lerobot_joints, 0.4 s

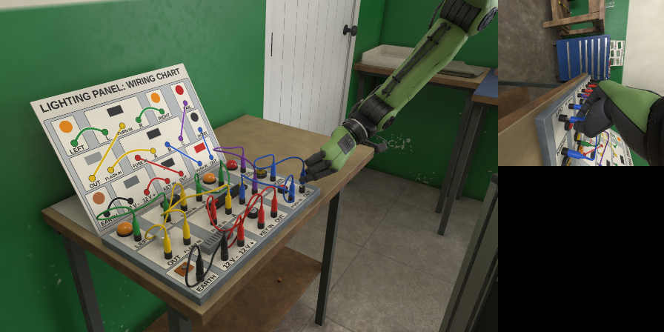R joints -44 31 87 20 -37, 236 -359 886, 63 -43 -64, 58 81 3, 0, tips 16 37 124, 17 58 125, 7 45 63, -10 43 56. Torso joints 932. Camera 616 352 1332, -28 -84 -47, -95 32 1
{"j1.pos": -44.4, "j2.pos": 30.6, "j3.pos": 86.6, "j4.pos": 20.0, "j5.pos": -37.3, "grip.pos": 0, "thumb_x.pos": 15.6, "thumb_y.pos": 36.6, "thumb_z.pos": 124.0, "index_x.pos": 16.9, "index_y.pos": 57.6, "index_z.pos": 125.5, "middle_x.pos": 6.8, "middle_y.pos": 45.0, "middle_z.pos": 62.5, "ring_x.pos": -9.9, "ring_y.pos": 43.0, "ring_z.pos": 55.7, "t1.pos": 932.5}

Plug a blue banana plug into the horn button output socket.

{"j1.pos": -44.1, "j2.pos": 30.3, "j3.pos": 86.1, "j4.pos": 20.0, "j5.pos": -37.4, "grip.pos": 0, "thumb_x.pos": 18.9, "thumb_y.pos": 62.6, "thumb_z.pos": 113.0, "index_x.pos": 21.1, "index_y.pos": 29.9, "index_z.pos": 111.7, "middle_x.pos": 6.7, "middle_y.pos": 45.0, "middle_z.pos": 63.3, "ring_x.pos": -9.9, "ring_y.pos": 43.0, "ring_z.pos": 55.7, "t1.pos": 932.4}
